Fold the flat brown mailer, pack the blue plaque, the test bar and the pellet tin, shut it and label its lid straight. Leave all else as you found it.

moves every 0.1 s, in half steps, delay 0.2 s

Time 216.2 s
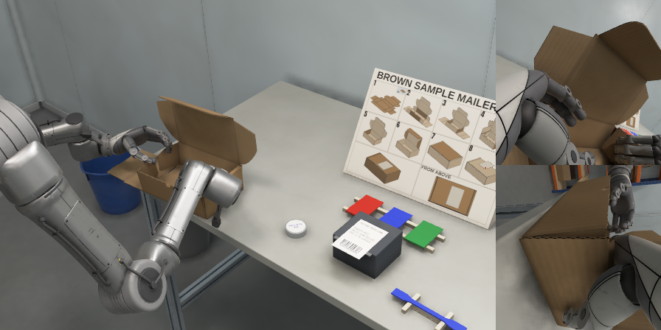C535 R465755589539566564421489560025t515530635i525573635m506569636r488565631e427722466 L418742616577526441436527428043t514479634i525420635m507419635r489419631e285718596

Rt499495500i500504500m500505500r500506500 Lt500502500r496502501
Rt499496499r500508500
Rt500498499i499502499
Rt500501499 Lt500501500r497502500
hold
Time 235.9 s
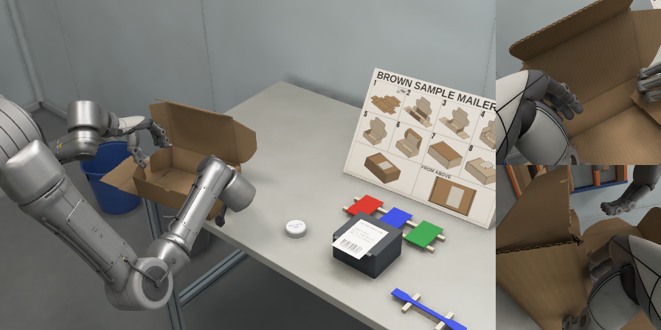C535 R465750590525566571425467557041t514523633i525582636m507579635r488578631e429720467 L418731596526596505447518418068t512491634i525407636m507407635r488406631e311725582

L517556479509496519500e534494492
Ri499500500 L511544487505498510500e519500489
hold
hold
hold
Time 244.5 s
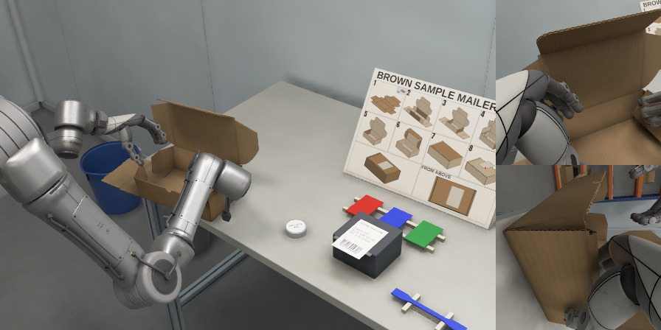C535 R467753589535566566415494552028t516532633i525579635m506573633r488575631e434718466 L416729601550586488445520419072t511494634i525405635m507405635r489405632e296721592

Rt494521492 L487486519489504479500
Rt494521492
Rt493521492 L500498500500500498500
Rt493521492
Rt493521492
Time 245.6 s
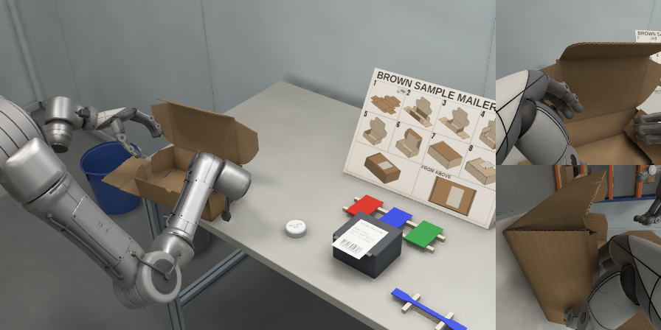C535 R467753589535566566415494552028t516532633i525579635m506573633r488575631e434718467 L413727605562574473443519420072t511494634i525405635m507405635r489405632e283719593

Rt492521492 L491540485480520495500e496516460
Rt492521492 L489536481478520491500e496518454
Rt492521493 L487528481477520483500e495518450
Rt492521493m501497500 L487518483477516475500e495516448
Rt492521492 L485508489480510469500e495516448
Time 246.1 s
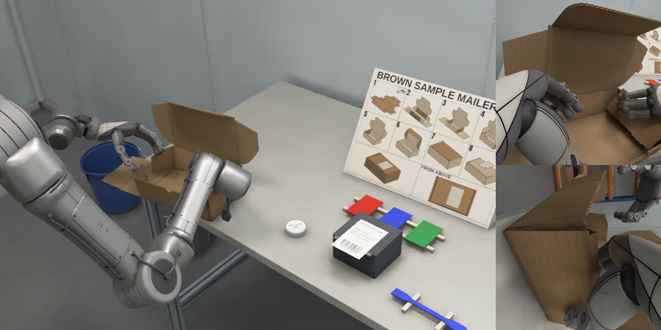C535 R467753589535566566415494552028t516532632i525579635m506572633r488575631e434718467 L412737601557567452430508429072t511494634i525405635m507405635r489405632e282723584

Rt492521492 L484500497482504467500e495514448
Rt492521492i499482496 L482494505484498465500e497512448
Rt491521492 L481488511486492463500e497510450
Rt491521492 L477488519488486465500e494508454
Rt491521492m500497499 L477486523490484469500e496506462
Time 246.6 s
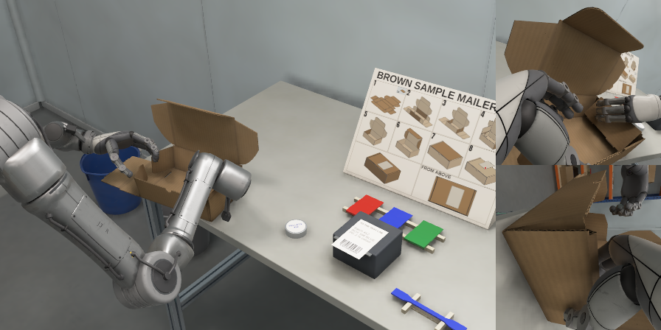C535 R467753589535566566415494552028t516532633i525579635m507573634r488575631e434718467 L408737599567541438428516433072t511494634i525405635m507405635r489405632e280727570

Rt491521492 L479488523493484476500
Rt491521492 L483490519495486482500
Rt491521492 L485494515497488486500
Rt491521492 L492496508
Rt491521492 L496498504498498498500
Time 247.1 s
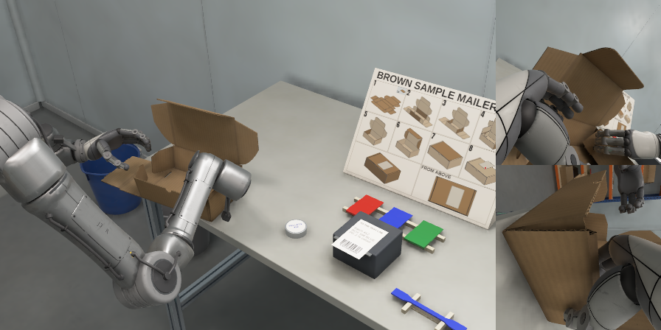C535 R467753589535566566415494552028t516532632i525579635m507572633r488575631e434718467 L404734605582518445443527423072t511494634i525405635m507405635r489405632e278728560

Rt491521493
Rt491521493
Rt491521492
Rt490521492
Rt490521492
Rt490521492 L500498498
Rt490521492 L500498496
Rt490521492
Rt490521493
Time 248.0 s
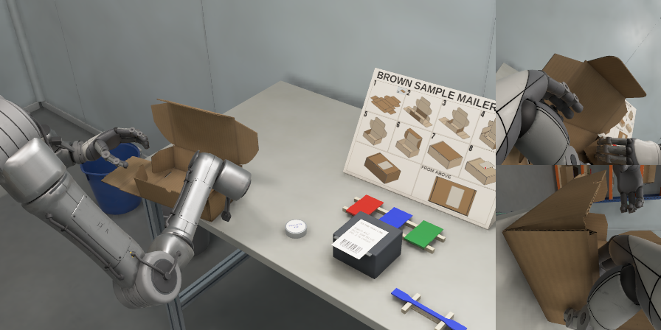C535 R467753589535566566415494552028t516532632i525579635m507573633r488575631e434718467 L403733606584514447446528421072t511494634i525405635m507405635r489405632e279729559

Rt490521493
Rt490521493
Rt490521492 Lt500502500i500496500m500499500
Rt490521492 Lt498514499i500483495m500490498r500495499
Rt489521492 Lt496530494i500470489m500478494r500484496
Rt489521492 Lt495537485i500464481m500464484r500465486
Rt489521492 Lt497530483i500475486m500467482r500464483
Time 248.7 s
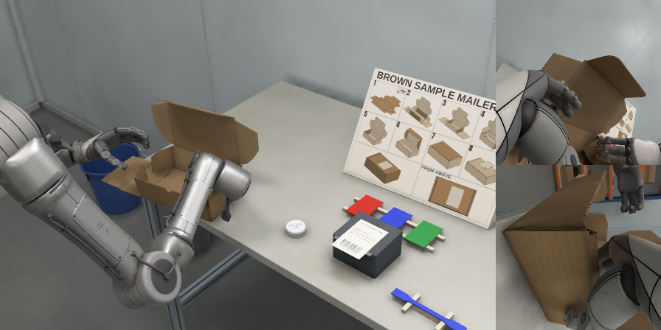C535 R467753589535566566415494552028t516532633i525579635m507573633r488575631e434718467 L403733606584514447446528421091t510503634i525393632m507398634r489401631e279729559

Rt489521492 Lt498519486i500484488r500472482
Rt489521493 Lm500489492
Rt489521493 Li500496496r500494494
Rt489521492 Lr500498498
Rt489521492
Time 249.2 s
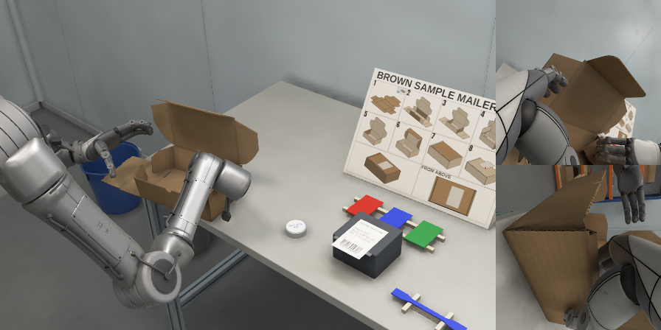C535 R467753589535566566415494552028t516531633i525579635m507572633r488575631e434718467 L403733606584514447446528421104t506536619i525359613m507359614r489358609e279729559

Rt489521492 Lm500501500
Rt489521492 L504504500t500499501i500503504m500503503r500503504
Rt489521493 L510510499t500497502i500502502m500502501r500506506
Rt489521493 L514514497502500498500t500500499i500501501m500501501r500501501
Rt489521492 L516514497t500498501i500503503m500504504r500502502e509500511
Rt489521492 L514514499t501495503i500505505r500504504e507500516
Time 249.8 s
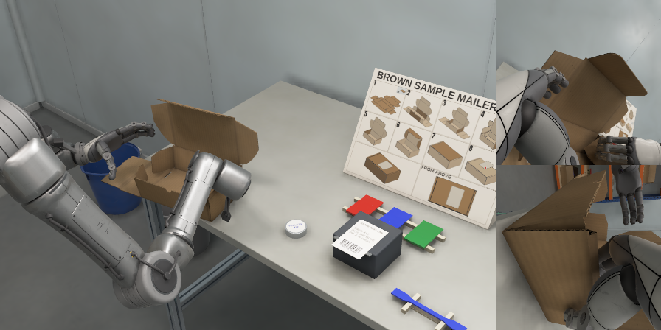C535 R467753589535566566415494552028t516531633i525579635m507572633r488575631e434718467 L404735606584514447446528421104t506537616i525360614m507360614r489361613e280729559

Rt489521492 L514512501500498500500t501494504i500506505m500505505r500505505e511500511
Rt489521492 L514514499t500495505i500506505m500505504r500506505e514502507
Rt489521493 L514514499t500495506i500505505m500505505r500506505e513500511
Rt489521493 L510512499502500500500t500495505i500505504m500505504r500505504e507500512
Rt489521493 Lt500496503i500502501m500501500
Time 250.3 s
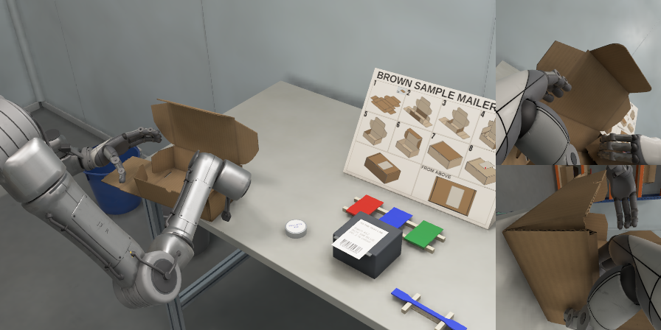C535 R467753589535566566415494552028t516532632i525579635m507572633r488575631e434718467 L409738605584514448447529421104t506531621i525367621m507367621r489367618e283729561

Rt489521492 Lt499492504i500505502m500503500
Rt489521492 Lt500501500i500501501m500502501
Rt489521492 Lt499500500i500501501m500500501
Rt489521493 Lt499495502i500504502m500502501
Rt489521493 Lt500502499i500500501m500500501
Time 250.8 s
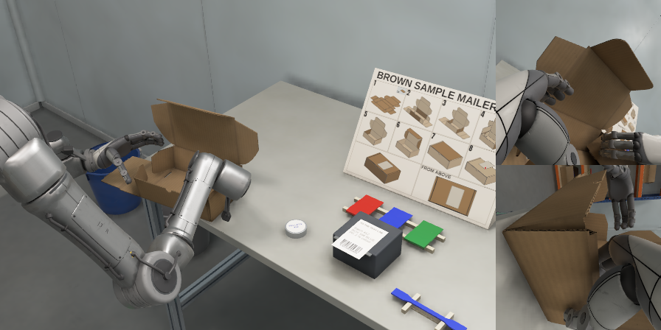C535 R467753589535566566415494552028t516532633i525579635m507572633r488575631e434718467 L410740605584514448447530421104t507525627i525372624m507371624r489371621e283729562

Rt489521493 Lt499501499i500501500
Rt489521492 Lt499505497i500497498
Rt489521492 L504504496500496500500t500502499i500499499
Rt489521492 L510510493500490500500e505502488
Rt489521492 L511512491500490500500e502502492
Rt489521493 L504512494500494500500e500500502
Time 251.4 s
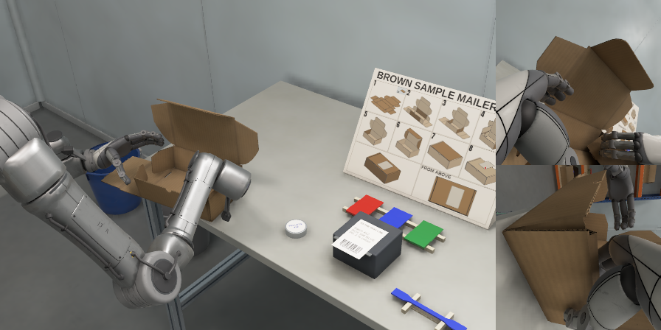C535 R467753589535566566415494552028t516532633i525578635m507572633r488575631e434718467 L410740605585514449447530420104t507527625i525372624m507371625r489371621e284729561

Rt489520493 L500512498e500498508
Rt489520492 L500512500e499498512
Rt489521492 L500512500e501498512
Rt489521493 L500512500e501500512
Rt489521493 L500508500e502500508
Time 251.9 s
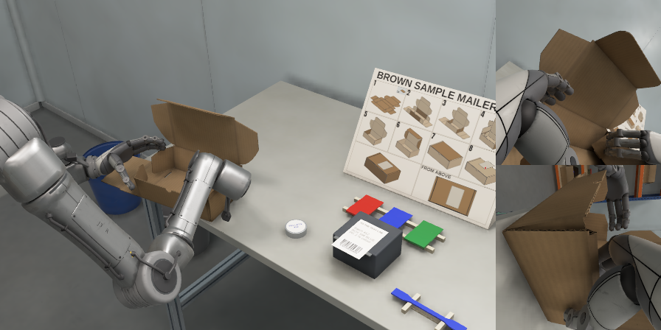C535 R467753589535566566415494552028t516531632i525578635m507572633r488575631e434718467 L412744605587514453451529418104t507527625i525372624m507371625r489371621e283729562

Rt489521493 Le500500506
Rt489521492 L498502498
Rt489521492 L498502498r497501501
Rt489521492 Lr496501501
Rt489521493 Lr496502501
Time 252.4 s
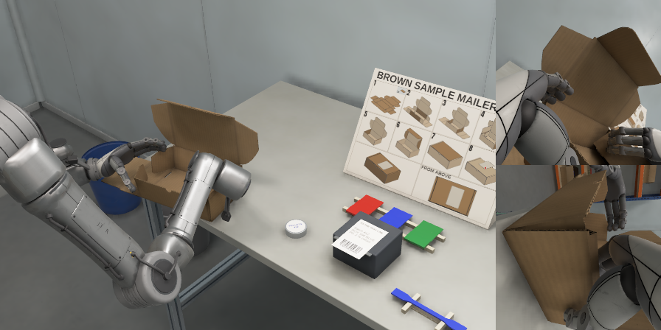C535 R467753589535566566415494552028t516532633i525578635m507572633r488575631e434718467 L412745605587514453451530418104t507527625i525372624m507371625r491370620e283729563

Rt489520493
Rt489520492 Lr496503501
Rt489521492 L498506498r495503501
R500502498500500502500t489521493 L498508498
R498500498502500508500t489521493 L498510498496500502500r495503502
R498500500503500512500t490524492i499479495m500493498r500499500 Lr494503503
R498498500505500512500t490525491r500496500 Lr493504503
R496496500505500514500t491520494i500484497m500495499
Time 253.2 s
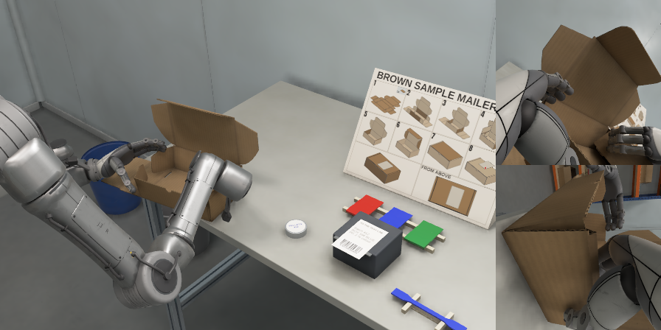C535 R467753589533567566415491552027t516531633i525578635m507572633r488575631e434718467 L412746605587514453451531418104t507527625i525372624m507371625r491369620e284729562

R496496502505500514500t495515496i499488497m500498499 Lr492506503
R496494502505498514500t496508498i499495499m500499500r500501500 L498506498494500502500r491506503
R496494502507498514500t500501500i499501500m500501500r500502500
R494494502505500510500t500501499i500502500m500502500r500503500 Lr490506503
Rt500501499i500503500m500502500
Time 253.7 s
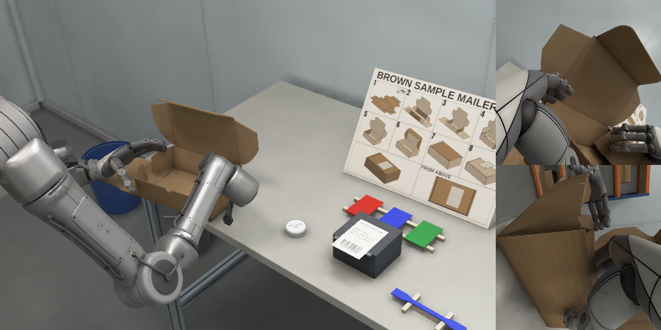C535 R466752589524567570417477551027t515529633i526575635m507570633r488572631e435717467 L412746604587514454452531418104t507527625i525372624m507371625r491370620e284729562

Rt500501499m500502500r500502500 Lr490505503
Rt500501500i500502500m500502500r500503500
Ri500502500m500502500
Ri500502500 Lr490504502
Rt500502499m500501500 Lt500499500i500501501m500503502r494503503
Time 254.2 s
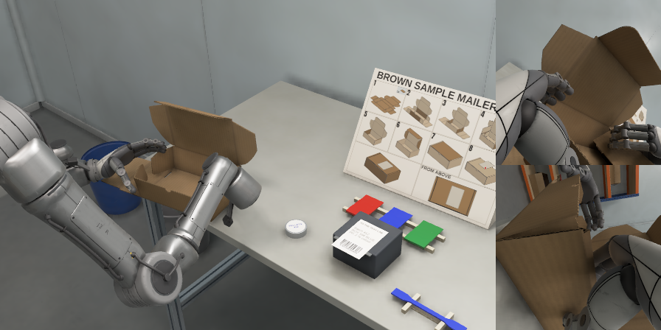C535 R466751589522567571418473551034t515526633i526579635m507573633r488575631e435718467 L412746604588514454452531418104t507527625i525372624m507371625r490372622e284729561

Rt501503499 L496508502494500502500t501495501i500504503m500505504r498504503
L494510502t501493502i500504503m500505504r498505504
L494510502i500504503m500506503r497506504
L494508500496502500500t501494503i500505504m499506504r496508505
Rt501503499i500499500 L494508502t501492504i500508505m499506503
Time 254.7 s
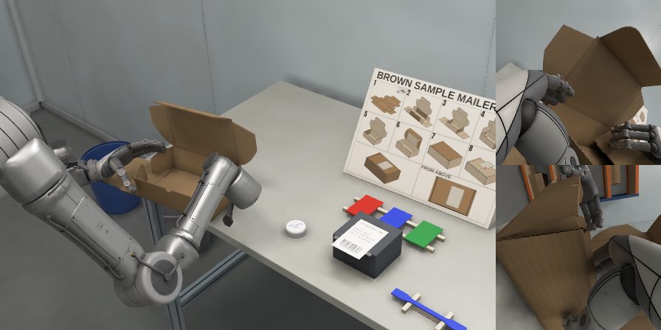C535 R466751589522567571418473551035t515526633i526581635m507574633r488577631e435718467 L411746605588514454452531418104t507521627i525376627m507376629r493374624e284729561

Rt501504499 L496508502t500496502i500505503m499505503r495507504
L498508502496500502500t500495503i500505503m499505503r495506504
L498508500t499499500i500504501m499502500r495507504
Lt499486503i500511503m499505500r495506503
Lt499477503i499514503m499507500
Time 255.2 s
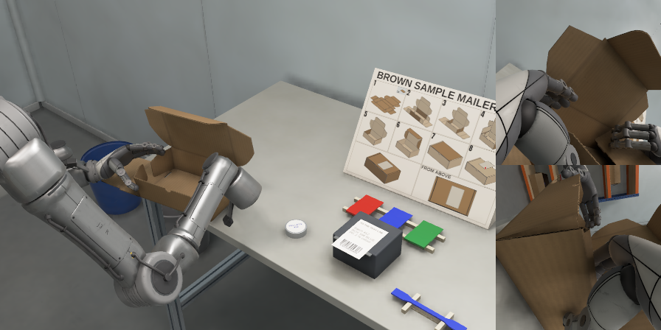C535 R466751589522567571418473551035t515527633i526581635m507574633r488577631e435718467 L411747605588514454452532418104t508515631i525383632m507383633r494380628e285730560

Ri500498499 Lt498484502i500508501m499504500
Rt501504499 Lt499489501i500507503m499508503r494507502
Rt501504500i500498500 Lt498497501i500501502m499505503r494511502
Lt499498501i500502500m499506501r495515502
Lt499501501i500499499m499502500r495515502
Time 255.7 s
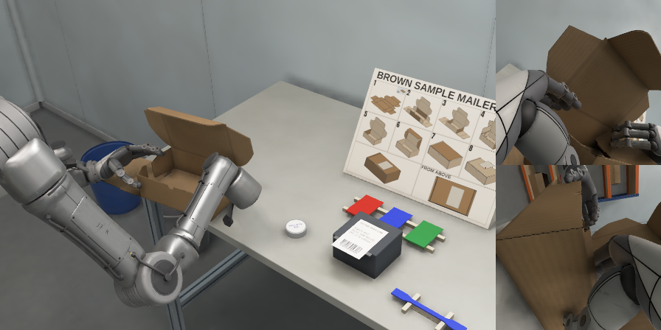C535 R466751589522567571418473551034t515527632i526581635m507574633r488577631e435718467 L411747605588514454452533419093t510503633i524397636m507390634r494382629e285730560

Rt501505499 Lt499499501i500501498m499504500
Rt500499501i499499500m499503502r500499500 Lt499499501i501497497m499502500r495514502
R498504500498500494500t500500501r500498500 Lt500499501m499501500
R500508500495500486500t500510498i499493499m500499500 Lt499500500i500497499
R502512498493500484500t502522494i499487498m500494499r500498500 Li500498500m499499500
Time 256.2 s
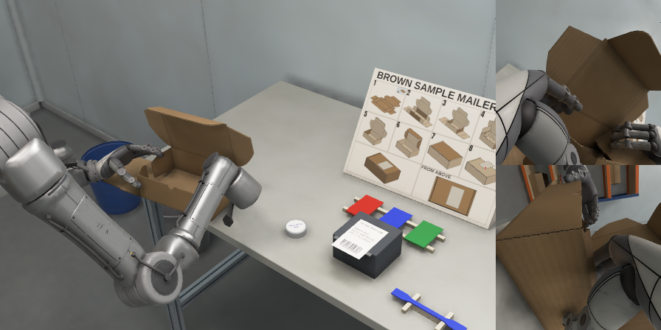C535 R466751589522567571418473551035t515527633i526581635m507575634r488576631e435718467 L411746605588514454452533419091t509506634i524401637m507397635r494389629e285729560

R502512496493502484500t503530490i499483496m500492498
R500510498495502488500t502526491 Li500499500
R498504500496500492500t500520492i499487496m500493498r500498500 Lr495510502
R496504500496500494500t499515495m500494499r500495500
R496504500496500494500t499515494i499490497m500494499r500494500 Li500501500
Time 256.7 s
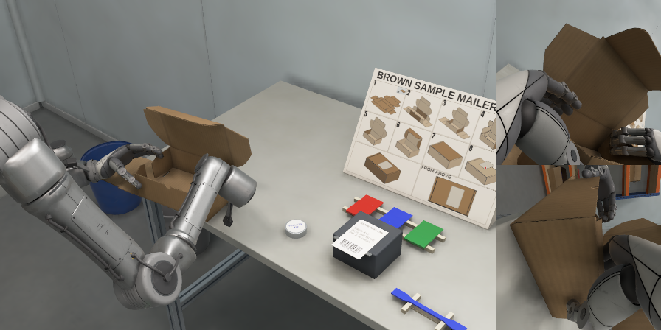C535 R467754588531567568416486552009t518543630i524567633m506569633r488574631e434718466 L411746605588514454452533419094t509507634i525397636m507398635r494392629e285730560

R496504498496500494500t499516494i499490498m500494499r500495500
R496506498496500494500t498517493i499489497m500494498r500496500
R498506498t498518493m500494498
Rt498518493i498489497m499493498r500495498
R498502498t498519492e494504504
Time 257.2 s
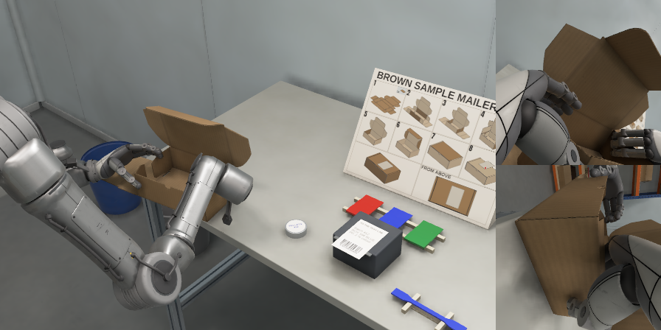C535 R467754588535566566415493553004t518545630i525565633m507566634r488567631e434718466 L411746605588514454452533419093t509507634i525398636m507398635r494393629e285729560

R498500498498500500500t498519492i499488496m500492497
R500496500498500498500t497520492i499487496m500491497
R500494500t497520492
R502494500t497521491i498487495m500491496
Rt497521491i498486495m500490496r501497499
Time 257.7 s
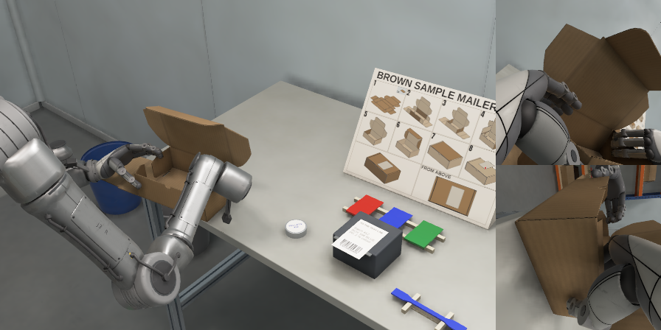C535 R467754588536567565415494552004t518545631i525564634m507565634r488566631e434718466 L411746605588514454452533419094t509508634i525398636m507398635r494393629e285730560

Rt496521491
R500498498t496521491m499489496r500497499
Rt496521491m499488495
Rt496522490
Rt495520491i498487495
R500502498500502498500t493513495i499492497m499490496r500498499
R498506496t493508497i499495498m499492496
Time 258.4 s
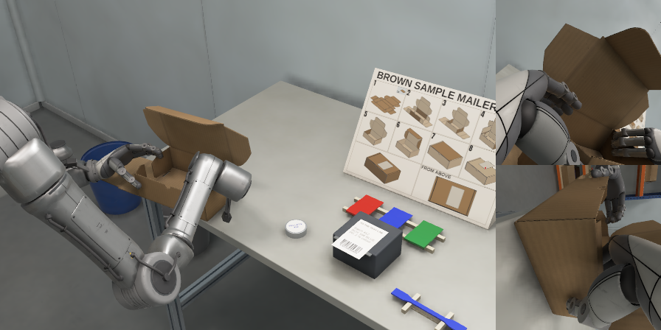C535 R467753588536567565415495552003t518545632i525564635m507565635r489566631e434718466 L411746605588514454452533419094t509508634i525398636m507398635r494393629e285730560

R496508496500502496500t494505498i500497499r500499500
R494512494500502496500t495504498m500494497r501500500
R496516494500502496500t495503499m500495498r500501500
R496520494t496503500i500498500m500497499r500499500
R498520494500502498500t496503499i500499500r499500500
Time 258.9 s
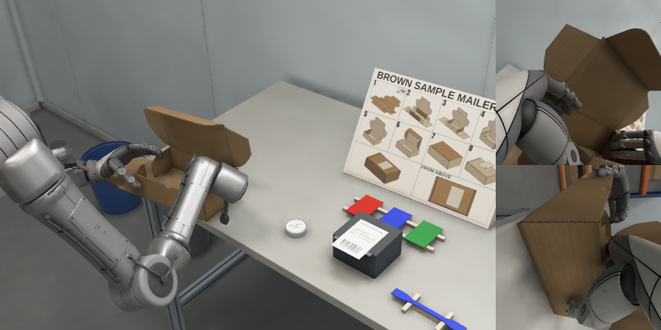C535 R467755587539566565416497554005t517542632i525564635m506564635r489566631e432719466 L411746605588514454452533419094t509508634i525398636m507397635r494393629e285729560

R498520494500502496500t497503499
R498520496t497503499
R500524496t497502499m500498499
R500528494t500502499i499499499m500498500r501500500 Lt499504499i500494500m499488499r495499502
R500530494t500503499 Li500488498r495492501
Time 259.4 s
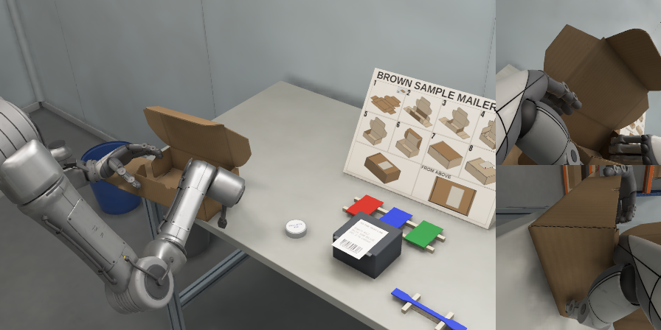C535 R466757587541565564416499555006t517541633i525564635m506564635r488566631e431720465 L411746605588514454452533419093t509507634i525398636m507397635r493393629e285729560

R500530494t500503500 Lt500498500i500496500m499497500r495499502
Ri500499500 Lt500499500i500497500m499500500r497499501
Rt500502499 Lt500503499i500497499m499498500r496498501
Rt500503499 Lr495497500
Rt500503499i500498500 Lr494498500
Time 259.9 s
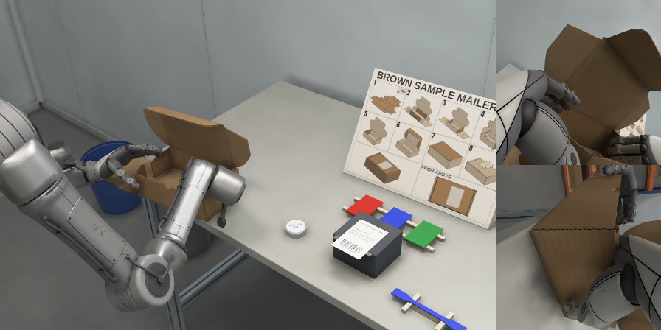C535 R466758586540568561417499555007t517541634i525564635m506564635r489566631e431719466 L410747605588514454452533418104t509508633i525388635m507388635r494386630e285729560

Rt500503499 Lr493499500
Rt500503499 Lr492500500
Rt500505499i500497499m500497499 Lr492500500
R500514496t501514495i499492497m500494498r500499500 Lr491500501
R498504494t502524490i498487495m500491497r500497499 Lr490500501
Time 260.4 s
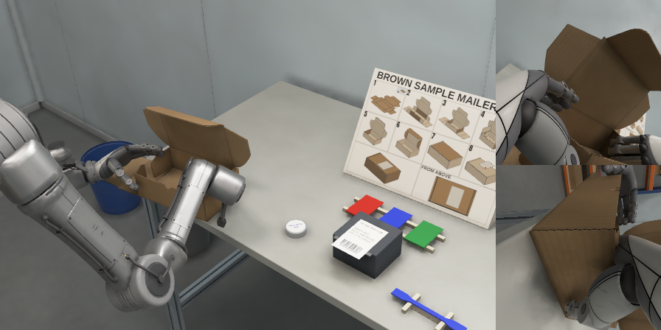C535 R466758586539569561417499555007t517541633i525564635m506564635r489566631e431719466 L410747605588514454452532418104t508513632i525386634m507385635r493384630e285730560

R498500494t502518492i498490496m500493497r500498500 Lr490501501
R496498496510498495500t501513495i499493498m500495498 Lr489502501
R494498498t500505498i500498499m500498499r500501500 Lr489503501
R494496498508498496500t500500501i500501500m500501500 Lr488504502
R494494500t500500499i500501500r500502500 Lr488505502
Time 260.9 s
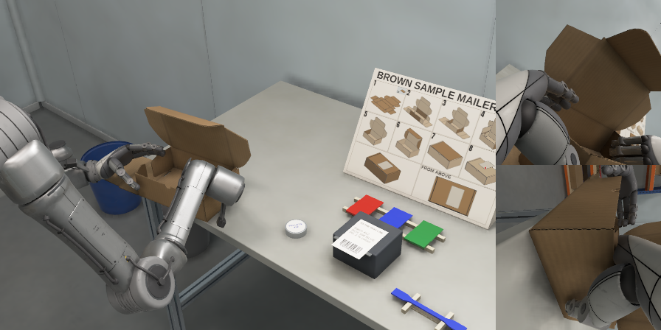C535 R466758586540568561417499555005t517542633i525563635m507563636r489564631e431720465 L411746605588514454452533419104t508513632i525386634m507385635r492382629e285730560

R494494500t500500499i500501500m500501500 Lr488506502
Ri500501500m500501500r500502500 Lr488506502
Rt500499500i500502500m500503500r500503500 Lr488506502
Rt499495500i500506500m500506500r500506500 Lr489507502
Rt499493500i500507500
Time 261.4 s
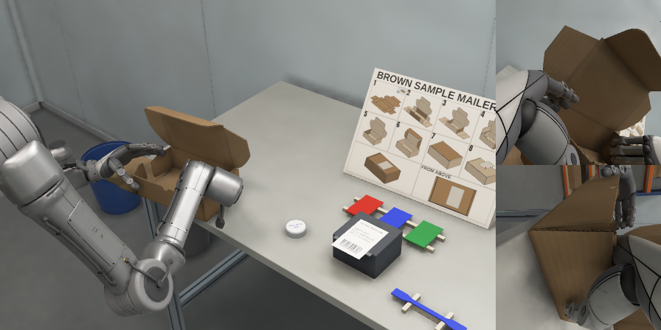C535 R465757586540566563416498555011t517538634i525566635m507565636r489567631e430720464 L411746605588514454452534419104t508513632i525386634m506385635r489383630e285730560

Rt499494500i500506500r500502500 Lr489507502
R500500500500500500500i500504500 Lr489507502
hold
Ri500499500r500499501 Lr489507502
Ri500497500m500499499 Lt500498501i500501501m500502501r494505502
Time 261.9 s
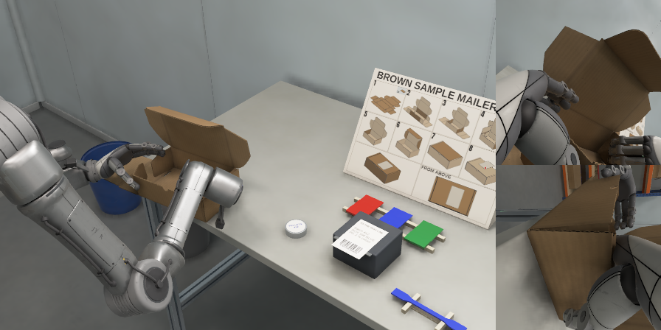C535 R465757586540566564416498555026t515531634i525575635m507571636r489572631e430720464 L411746605588514454452534419104t508512632i525386634m506385635r489384630e285730560

Ri500496500 L498512502t500497501i500501500m500502500r498504502
L498510504t500491502i500504501m500503500r499508502
Lt500492502
Ri499500500m500499500r500498500 L500506504t500493502i500502501m500502501
Rt500503500m500496500r500496500 Lt500493502i500504502m500503501r496508501
R500500498500502498500m500496500r500495500 Lt500490502i500506502m499505500
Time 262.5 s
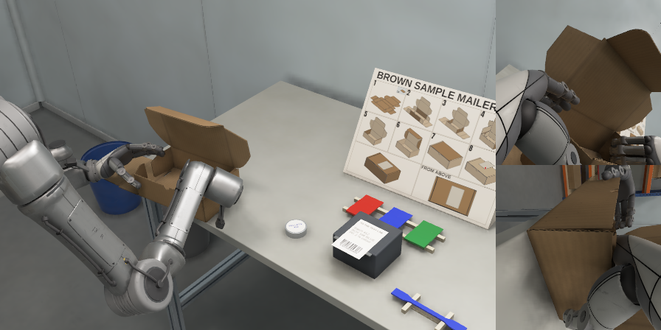C535 R465757586540566564416498555024t515531634i525572635m507570635r489571632e430720464 L411746606588514454452533419102t509507634i525389635m507388635r493386630e285730560

R500500498502502498500t500503501m499500500r500494500 L498506500t500489502i500506502m499505500r496508501
Rt500503501i501500500m500501500r500495500 Lt500489502
R498502498502502500500t501504500r500499499 Lt500492501i500501500m499501500
R500502498t501506500 Lt500495501i500498499m499500500
R500502498502502498500t501505500 Lt500497501i500497499m499499500
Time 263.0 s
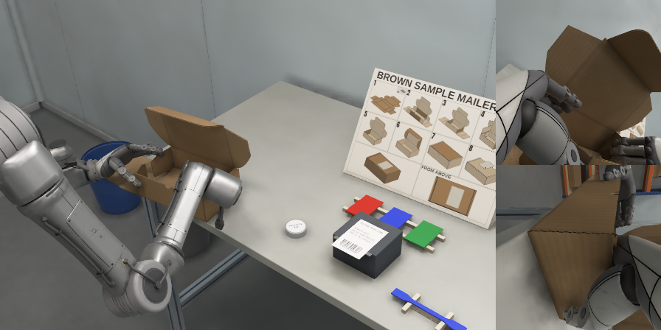C535 R465756586541565564417499555020t516535635i525573635m507570635r489565632e429720464 L411746606588514454452533419094t509505634i525396637m507394635r493389630e285729561

Rt501504500 Lt500498500i500496499
Rt500504499i499498500m500498500 Lt500498500m499499500
R498502500500500500500t501515494i499491498m499494498r500497499 Lt500499500i500498500m499499500
Rt503526488i498485495m499491496r500495498
Rt503530486i498485495m499491496r500494498 Li500499500m499499500
